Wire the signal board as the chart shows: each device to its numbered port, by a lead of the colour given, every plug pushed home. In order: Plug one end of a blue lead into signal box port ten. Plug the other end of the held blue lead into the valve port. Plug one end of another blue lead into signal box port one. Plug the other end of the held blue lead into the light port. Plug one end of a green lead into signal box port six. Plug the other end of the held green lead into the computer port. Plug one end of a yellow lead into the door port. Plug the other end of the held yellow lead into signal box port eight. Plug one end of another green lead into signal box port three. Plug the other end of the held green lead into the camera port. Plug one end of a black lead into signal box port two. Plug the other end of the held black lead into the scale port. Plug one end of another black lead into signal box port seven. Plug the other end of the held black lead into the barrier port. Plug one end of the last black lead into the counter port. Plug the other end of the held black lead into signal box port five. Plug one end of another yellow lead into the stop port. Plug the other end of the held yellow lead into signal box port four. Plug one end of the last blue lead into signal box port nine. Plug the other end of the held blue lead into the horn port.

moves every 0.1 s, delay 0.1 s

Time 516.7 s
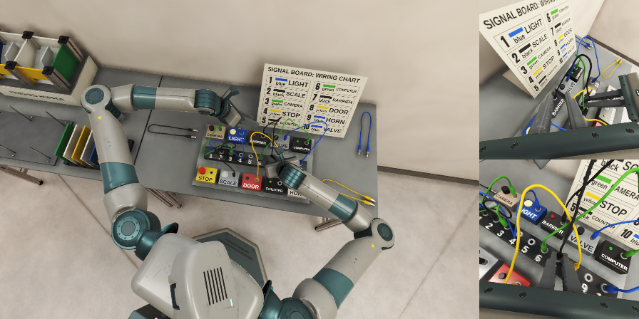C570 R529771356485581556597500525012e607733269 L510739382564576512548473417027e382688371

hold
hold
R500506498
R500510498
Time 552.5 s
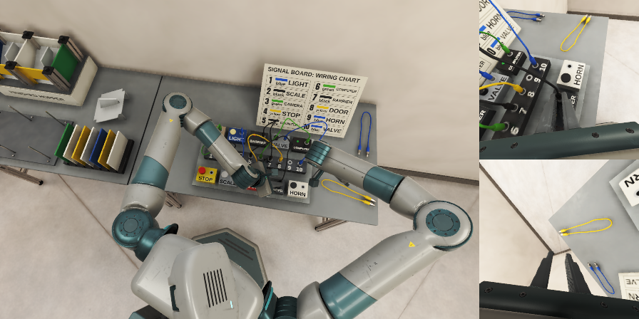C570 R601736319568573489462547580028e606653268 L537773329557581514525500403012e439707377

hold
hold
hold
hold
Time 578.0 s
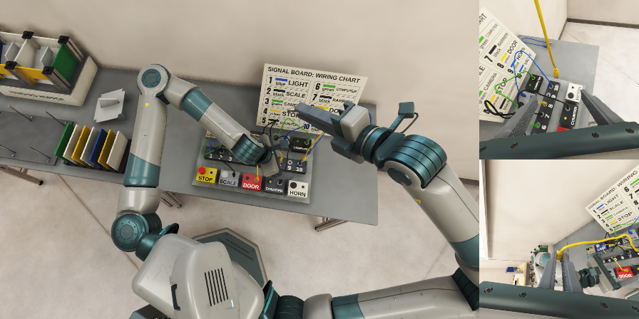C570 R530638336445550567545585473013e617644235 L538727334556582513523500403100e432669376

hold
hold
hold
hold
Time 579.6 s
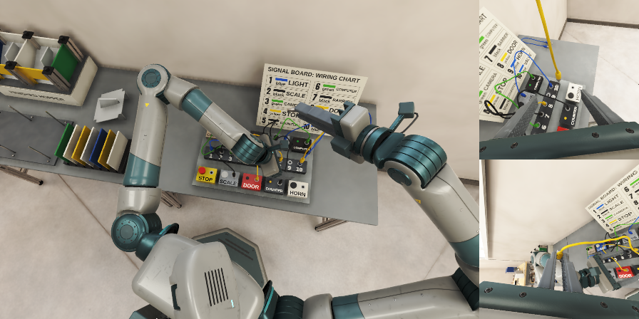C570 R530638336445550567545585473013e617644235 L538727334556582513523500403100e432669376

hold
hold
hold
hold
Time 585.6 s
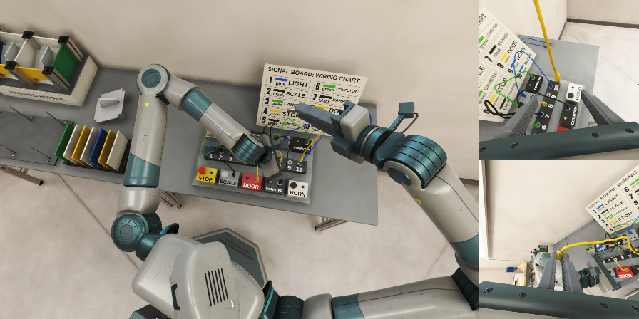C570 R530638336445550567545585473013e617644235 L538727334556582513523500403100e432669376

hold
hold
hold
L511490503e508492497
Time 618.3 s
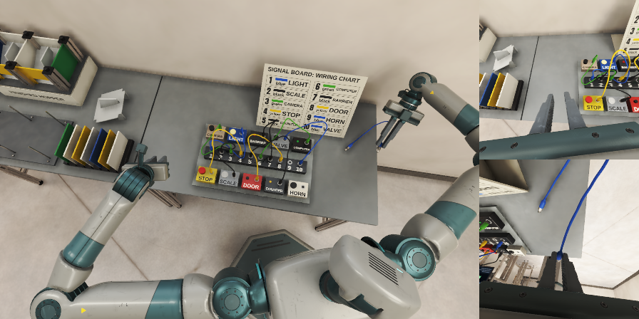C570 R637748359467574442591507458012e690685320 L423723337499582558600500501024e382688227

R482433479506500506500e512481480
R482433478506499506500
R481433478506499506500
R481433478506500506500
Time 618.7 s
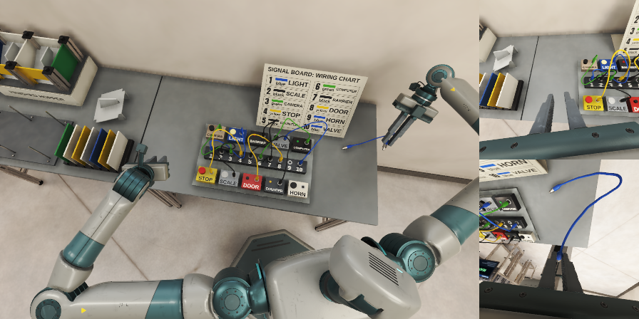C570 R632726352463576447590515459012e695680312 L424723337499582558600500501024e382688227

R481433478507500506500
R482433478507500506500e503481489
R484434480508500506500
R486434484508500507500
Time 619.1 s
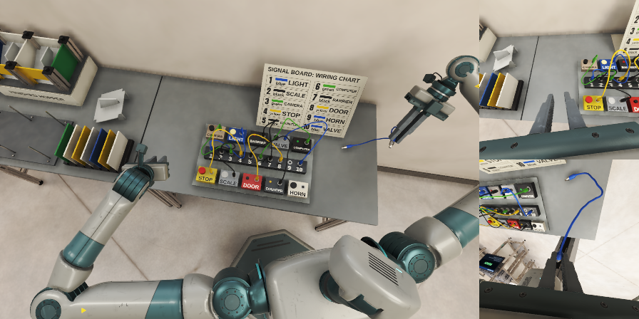C570 R625705346458578453589524461012e697675308 L423723337499582558600500501024e382688227

R488435488508500507500
R490436492508500507500
R490438496508500507500e492476502
R489441499508500507500
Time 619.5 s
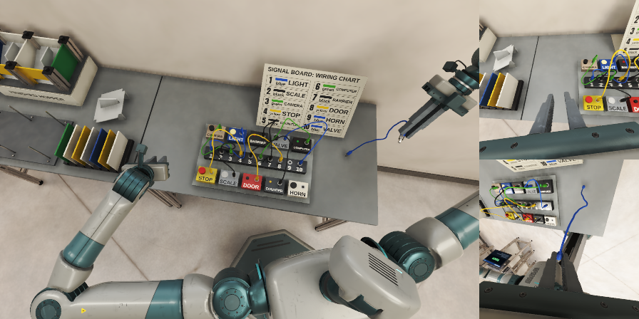C570 R621684342453579461587534464012e697669306 L423723337499582558600500501024e382688227

R486444499508500507500
R483448500509500506500
R479451500509501507500
R475455500509501507500 L502499499500500500540
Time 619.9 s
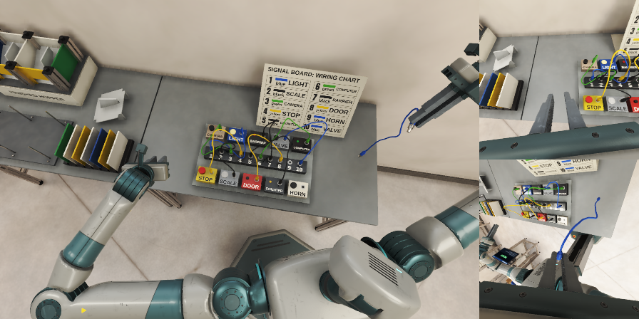C570 R617666342447579468584543467012e694661307 L423723337499582558600500501024e382688227

R471458500509501507500e488479505 L510499500500501500540
R468462500509500507500e487478505 L521499502500503500540
R464465501509500507500 L536500504499505500540
R461468501509501507500 L550501506499508500540
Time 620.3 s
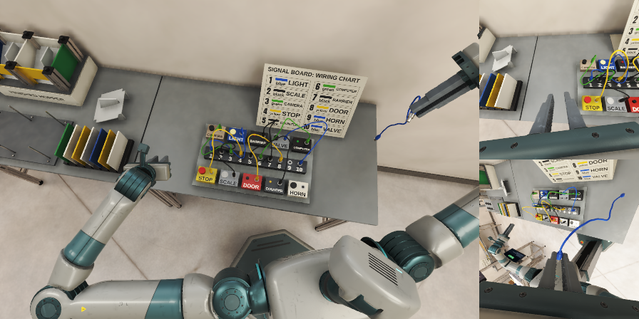C570 R608652342441577477580552471012e690654309 L426723337500582558600500500024e382688229

R458472501510501507500 L562502508499510500540
R457475501510501507500 L570502509499511500535
R457478501510501507500e487486506 L573501509499512500500e509485561
R456481500509501507500e488486505 L574501509499512500500e513484564
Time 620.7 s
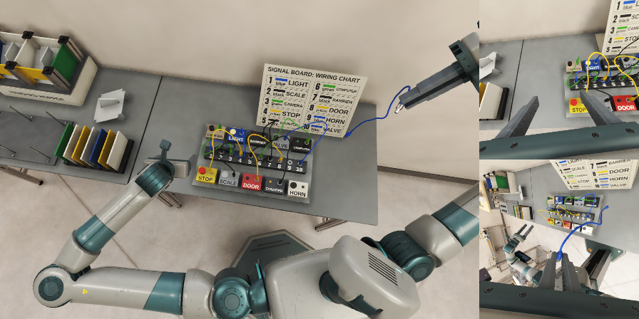C570 R595643343436575485576561477012e685649311 L444724340505582556600500490099e382685242

R456484500509501507500e488488505 L574501509499512500500e516484567
R456487500509500507500e488490507 L574501509500512500500e521486568
R456491501509500507500e489492507 L574502509500512500500e526487568
R456494501509500507500 L574502509500512499500e531488568
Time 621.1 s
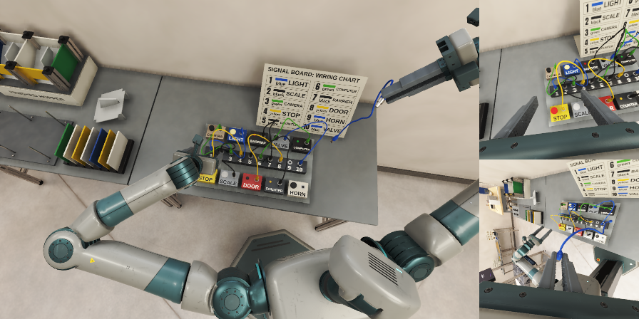C570 R581637344431572493572568483012e681644313 L467725344512583554597501478099e387680263

R456497501509501507500 L574502509500512499500e535489567
R456499501509501507500 L575501508500513499500
R456500500508501506500 L575501508500513499500
R456501500508500506500 L574501509501513499500
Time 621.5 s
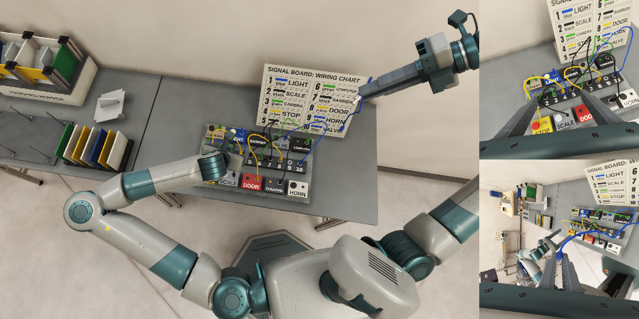C570 R566636345426567500566574489012e678642315 L491726347519583552594501465099e398675285

R456501500508500506500 L574501509501512499500e549495558
R457501500508500506500 L573501509501512499500e551496554
R460500500508500506500 L571501508501511499500e551496549
R463500500508500505500 L566501507502511499500
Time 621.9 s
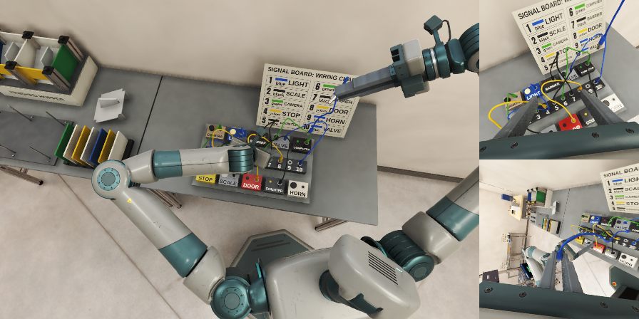C570 R552637346422562506562579496012e673640318 L515726350526583549588500452099e414673305

R466500500507500505500 L555501505502509499500
R469500500507500505500e489494506 L541500504
R473500500507500505500 L525500502501503499500
R477499500506500505500
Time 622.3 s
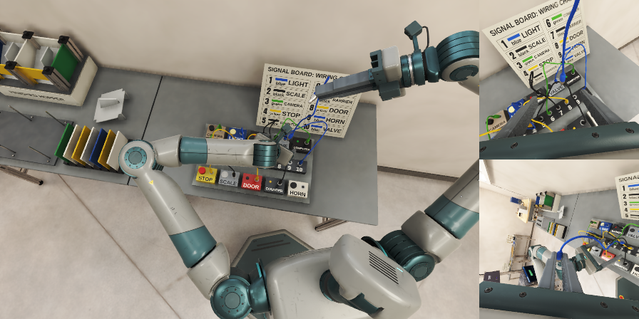C570 R541637346418557510557582502012e669637321 L534727353532582547583501444099e428673317

R481499499505500504500
R485499499504500503500
R489499499504500502500
R493500499503500502500
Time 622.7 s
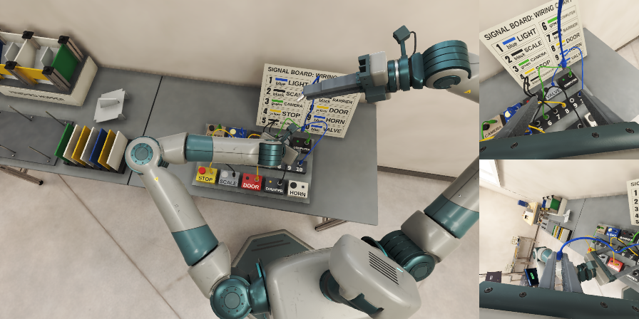C570 R534637347416552514553584507012e667636322 L537727353533582547582500443099e431673319

R496499499
hold
hold
hold
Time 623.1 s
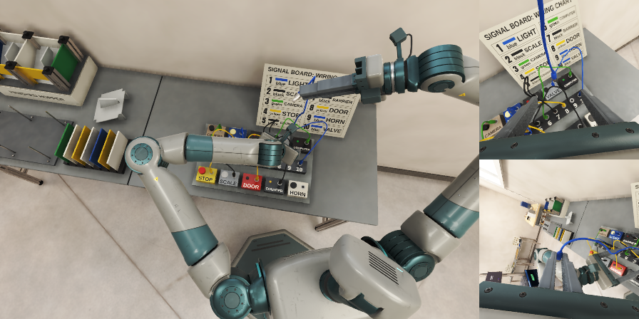C570 R533637347415550515552585509012e666636322 L537727353533582547582500443099e431673319

hold
R499499498
R497499497 L498499498
L497499498
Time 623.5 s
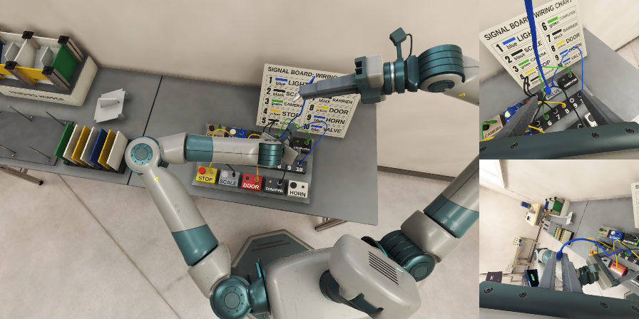C570 R532637347415550515552585509012e666636322 L537727353533582547582500443099e431673319

hold
hold
hold
L500499499
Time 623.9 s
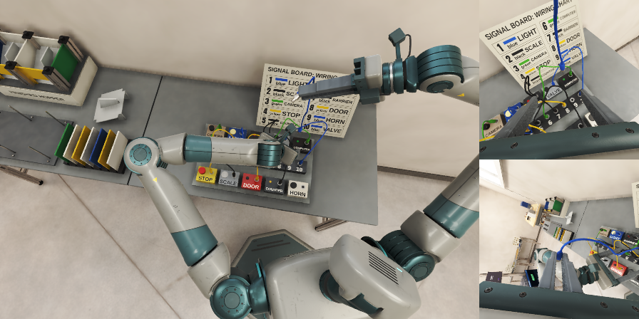C570 R532637347415550515552585509012e666636322 L537727353533582547582500443099e430673318

hold
hold
hold
hold
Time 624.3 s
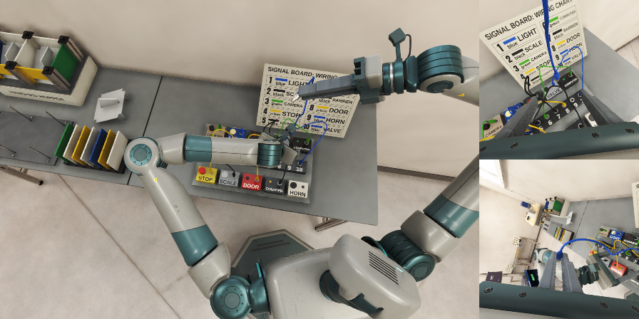C570 R532637347415550515552585509012e666636322 L537727353533582547582500443099e430673318

hold
hold
hold
hold
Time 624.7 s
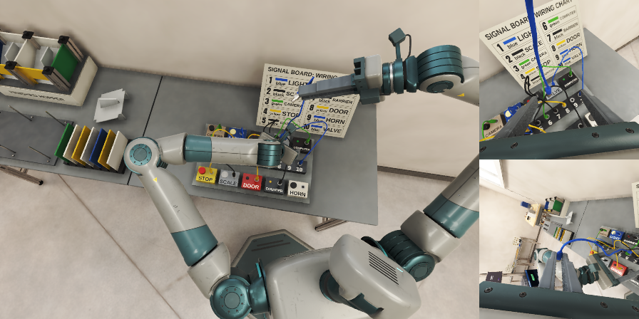C570 R532637347415550515552585509012e666636322 L537727353533582547582500443099e430673318

hold
hold
hold
hold
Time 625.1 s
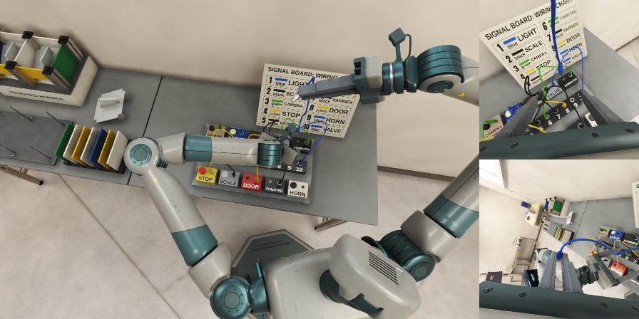C570 R532637347415550515552585509012e666636322 L537727353533582547582500443099e430673318

hold
hold
hold
hold
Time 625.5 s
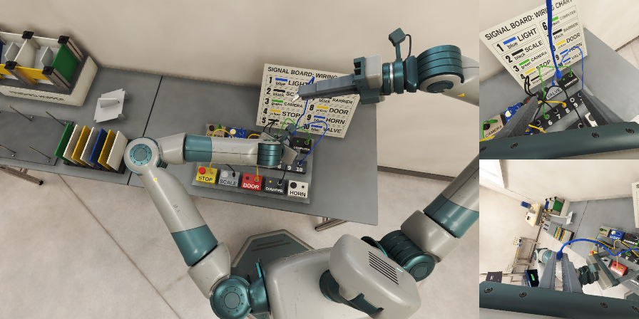C570 R532637347415550515552585509012e666636322 L537727353533582547582500443099e430673318

hold
hold
hold
hold
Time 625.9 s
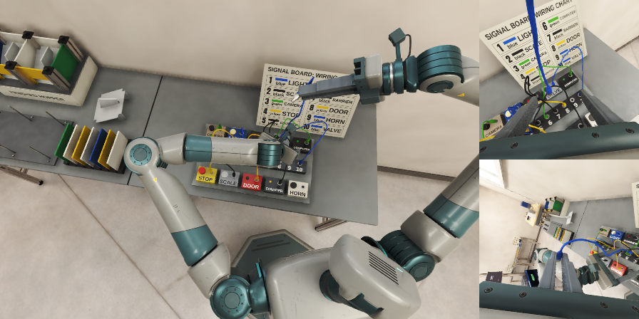C570 R532637347415550515552585509012e666636322 L537727353533582547582500443099e430673318

hold
hold
hold
hold
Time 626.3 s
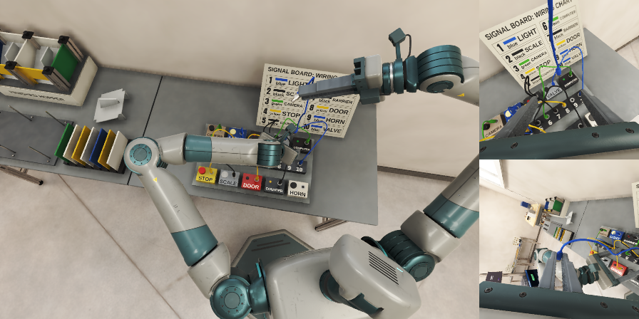C570 R532637347415550515552585509012e666636322 L537727353533582547582500443099e430673318

hold
hold
hold
hold
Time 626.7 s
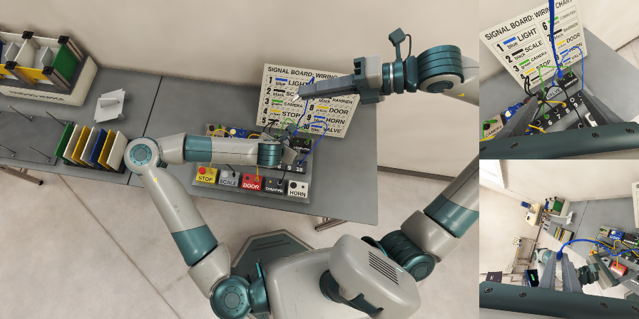C570 R532637347415550515552585509012e666636322 L537727353533582547582500443099e430673318

hold
hold
hold
hold
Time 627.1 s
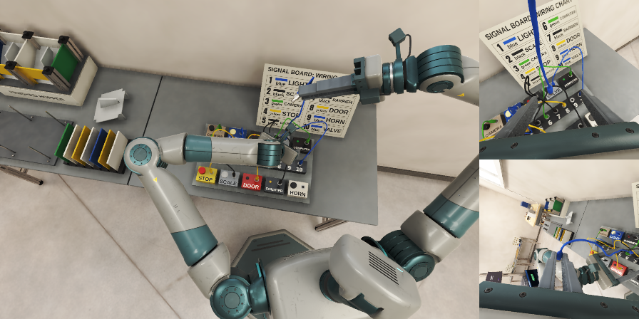C570 R532637347415550515552585509012e666636322 L537727353533582547582500443099e430673318

hold
hold
hold
hold
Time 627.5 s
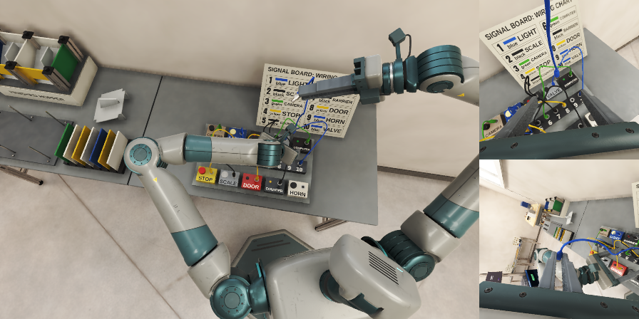C570 R532637347415550515552585509012e666636322 L537727353533582547582500443099e430673318

hold
hold
hold
hold
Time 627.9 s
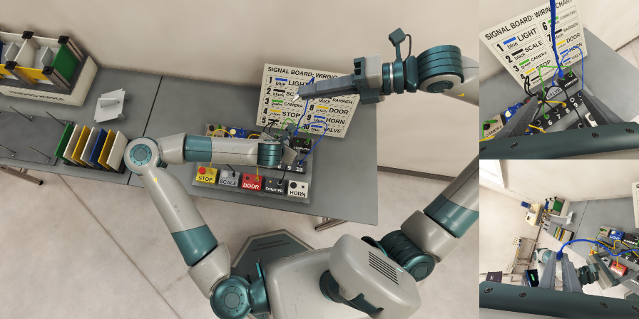C570 R532637347415550515552585509012e666636322 L537727353533582547582500443099e430673318

hold
hold
hold
hold
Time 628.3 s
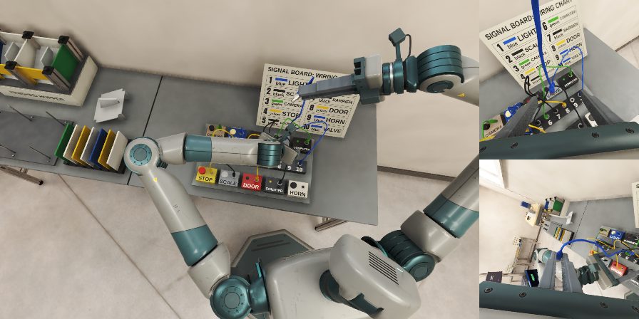C570 R532637347415550515552585509012e666636322 L537727353533582547582500443099e430673318

hold
hold
hold
hold
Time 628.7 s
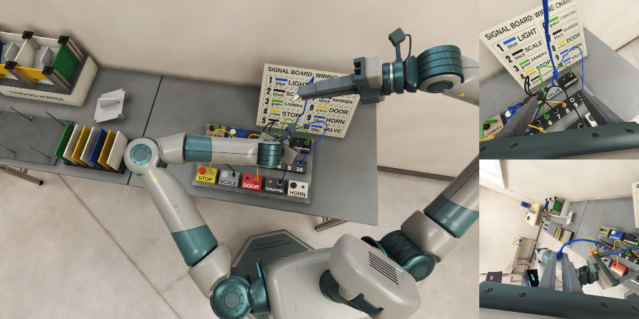C570 R532637347415550515552585509012e666636322 L537727353533582547582500443099e430673318

hold
hold
hold
hold
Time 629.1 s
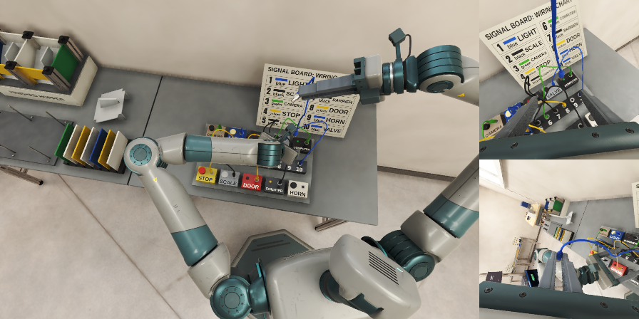C570 R532637347415550515552585509012e666636322 L537727353533582547582500443099e430673318

hold
hold
hold
hold
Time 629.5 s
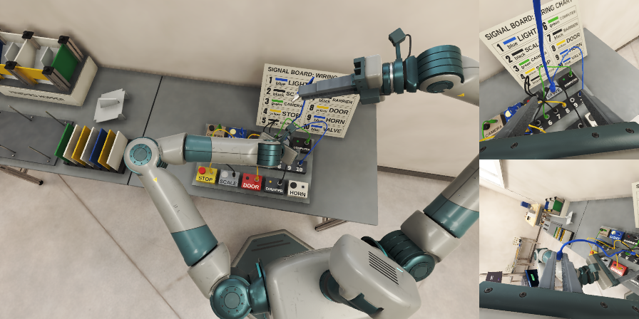C570 R532637347415550515552585509012e666636322 L537727353533582547582500443099e430673318

hold
hold
hold
hold
